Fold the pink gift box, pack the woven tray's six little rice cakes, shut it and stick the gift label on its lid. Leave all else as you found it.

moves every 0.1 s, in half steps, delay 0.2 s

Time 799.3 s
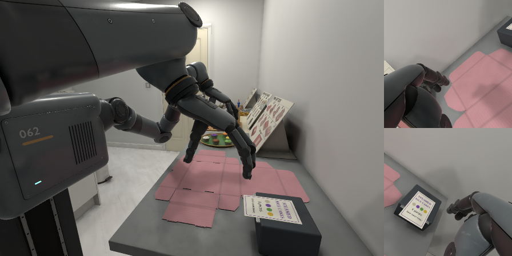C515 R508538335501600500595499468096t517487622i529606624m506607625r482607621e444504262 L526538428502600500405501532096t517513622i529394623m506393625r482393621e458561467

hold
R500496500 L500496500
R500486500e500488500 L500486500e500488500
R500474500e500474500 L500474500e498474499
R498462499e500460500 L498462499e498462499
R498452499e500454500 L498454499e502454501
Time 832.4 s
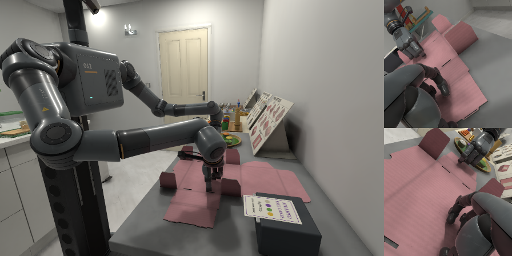C515 R511590393501600501526499597023t517519608i526572609m506544575r487540566e426533345 L523590468498599489525511596025t517484609i526427609m506456575r487460567e450539523

L500470483t500494498
L499468478
Rt499498502 L498470476t500494498
L498476476t500493498
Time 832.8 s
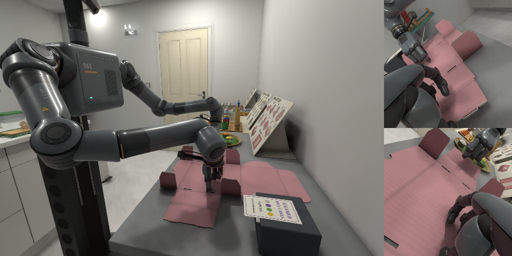C515 R511590393501600501526499597022t517519608i526573609m506544575r487540566e425532345 L522583467498599489525511596025t517483608i526427609m506456575r487460567e451538524

Ri501507504 L497484478
L502500494
L507520515497500501500
Rt499497502 L513538530495500502500t500500501
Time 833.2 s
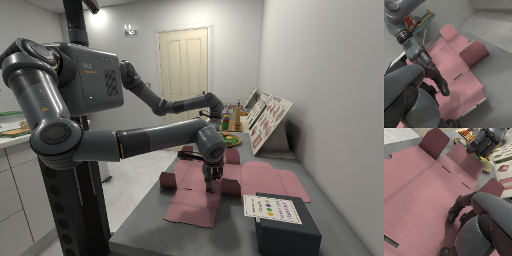C515 R511590392501600501526499597022t517520608i526573609m506544575r487540566e425532345 L522578464498599489525511596023t517481607i526427609m506456575r487460567e451537524

Ri501507503 L512546532490500505500t500504501
L511546523486500503500t500504501
Rt499496501 L507542511486500503500
R498520499 L501526496490500503500
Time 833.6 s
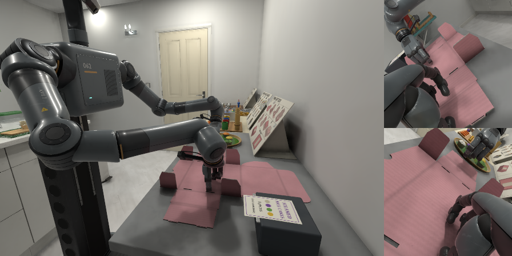C515 R511590392501600501526499597022t517520608i526573609m506544575r487540566e425533345 L523584468496599485525516595020t517478607i526427609m506456575r487460567e451538524

L499508485493500502500
Ri501508503 L498494487490500503500
R499518497t499496502 L499484491485500505500
L499482491481500506500
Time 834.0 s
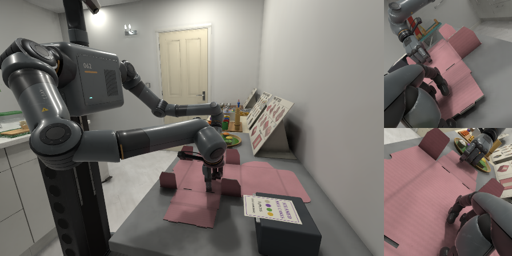C515 R511590393501600501526499597023t517519607i526573609m506544575r487540566e425533345 L523589469495597477525524594023t517481607i526427609m506456575r487460567e451539522

L499480491478500507500
Ri501508504 L500474489476500508500
L499468485476500508500
L497460478482502504500
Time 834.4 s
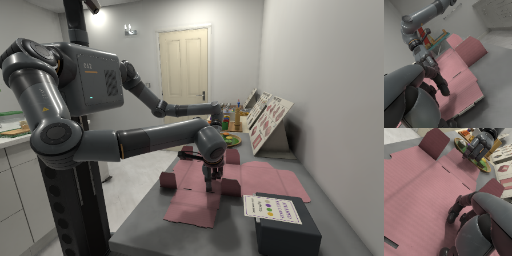C515 R511590393501600501526499597024t517519608i526574609m506544575r487540566e426533345 L522585468492593464524537590023t517481607i526427609m506456575r487460567e451539521

L494454470490502503500
L493450461
L490452452502500501500t500503500i500497500
L486458444514500497500t500505501i500495500
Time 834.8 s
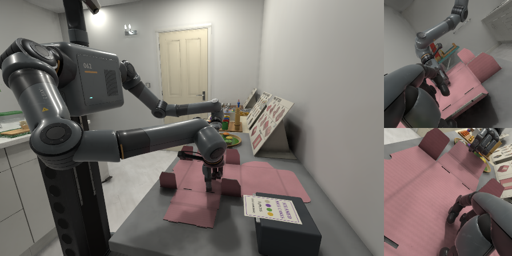C515 R511590393501600501526499597023t517519608i526574609m506544575r487540566e425533345 L521577463488587453523549584023t517481607i526427609m506456575r487460567e450540521

L482466438525500494500t500504501i500498500
L480466431531498492500t500508506i500494506
L478464426533500491500t500505503i500497503
L475472421533500491500t500506505i500495505
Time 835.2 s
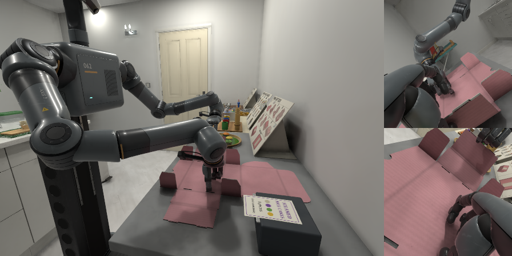C515 R511590393501600501526499597023t517519608i526574609m506544575r487540566e425533345 L518567452490592461524540589029t517485608i527423609m506456575r487460567e450540521

L476484415531500492500t501504504
Rt499497501 L476498415526500492500t501503504
L476510419524500494500
L479522429524500494500t501498501
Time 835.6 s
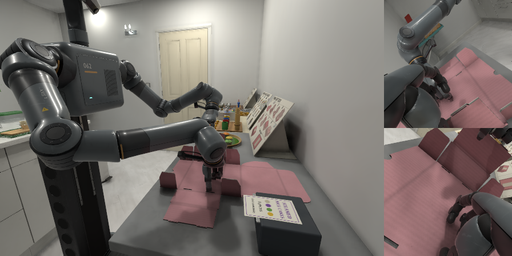C515 R511590393501600501526499597023t517519608i526574609m506544575r487540566e425533345 L513561437497599485525516595040t517494614i527417615m506456575r487460567e455538517

R499520497 L483528436521500495500
L486528450517500495500t501497500
L489522464512500496500i500501500
L498504487503500499500t500494500i500504500m500500499r500500499
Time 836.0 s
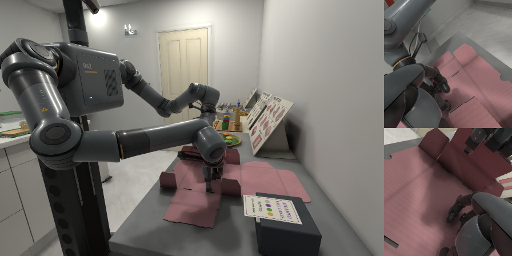C515 R511590393501600501526499597024t517519608i526574609m506544575r487540566e425533345 L508565422501600503526497597041t517494616i527417616m506456575r487460567e461537507

L508482507496500501500t500493499i500505499m500500498r500500497
L515466524490500503500m500500497
R497518497i501507503 L520460526488500504500
R496506488 L538476514488500504500i500501500r500500499
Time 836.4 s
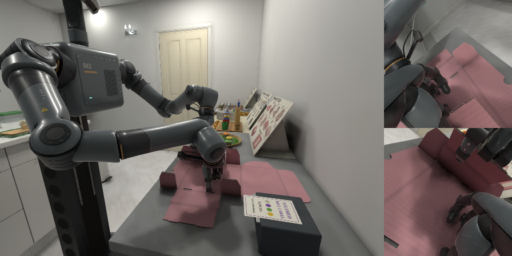C515 R511590393501600501526498597024t517519608i526574609m506544575r487540566e425533345 L506565418503600506526493596034t517489616i527420615m506456574r487460566e462536505

R493488478t499497500 L554502498m500500499
R485462465t500501499i500498500 L553534489497500501500i500501499
R482438451t501508498i499487495m500500498r500500498 L539556486t500499499
R471432439502500501500t502516496i499480492m500500497r500500497 L518566492
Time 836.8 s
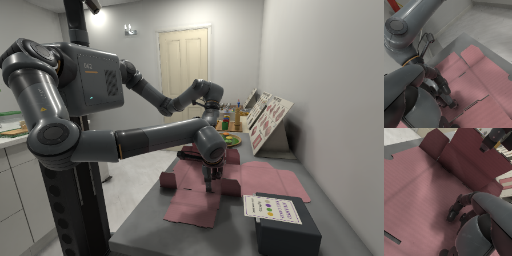C515 R511589391500600501526499597029t516516608i527580611m506544575r487540566e424532343 L514560421500600499526501597030t518486615i527422615m506456572r487460564e464534506

R462442429504498499500t501500500i500503499m500500501r500500501 L505566498i500500499
R455466420504498499500t500497501i500504502m500500501r500500502 L499558502t500499499
R449488411506500500500t500492502i501508503m500500502 L499542504t500499499i500501499
R446504408509500499500t499496501 L499524502t500498499i500503499
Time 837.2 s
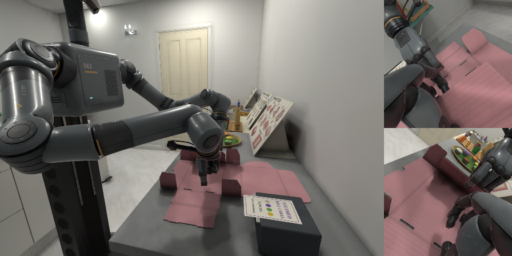C515 R505576378501600502525498597011t518527606i526566606m506544573r487540565e417528334 L519573419500600499526501597029t518485614i527423614m506456571r487460564e465535501

R447512411511500500500 Lt500498499i500504498r500499499
R456524422509500499500t500499500 Lt500497499i500504498m500500499
R469536440506500500500 Li500504498
R482540466 Lt500499499i500500499
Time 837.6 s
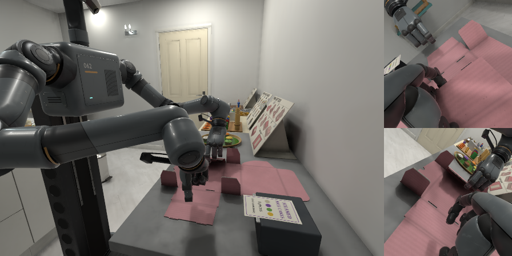C515 R494576359502600508525492596023t517519608i526573609m506544575r487540567e403526326 L519578419501600499526501597028t517484612i527424612m506456571r487459563e463536501

R494534487 Li500500499
R501520498
hold
Li500502499
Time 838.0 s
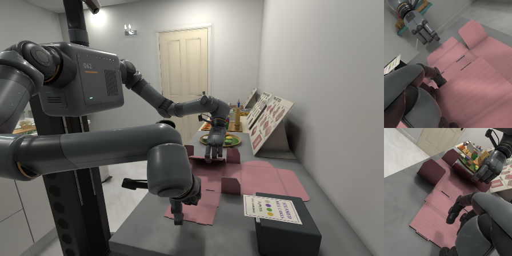C515 R489583351503599511525489596023t517519608i526573609m506544575r487540567e399528326 L519578419501600499526501597029t517485611i527423611m506456570r487459563e463536501

hold
R500500500 L499500502m500500501
L499492502t500499500i500500499r500501501
L497480503t500503502i500496503m500500502r500501503
L497468503t500506503i501494505m500500502r500501504
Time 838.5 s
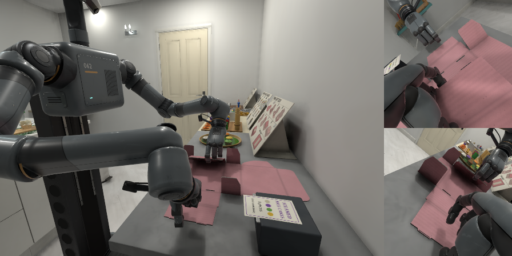C515 R489584351502599511525489596023t517519608i526573609m506544575r487540567e400528326 L519578419501600499526501597028t517485611i527423611m506456571r487459563e463536502

L498462506500502500500m500500502
L495452507i500497502m500500503
L495446509m500500503
L495442509
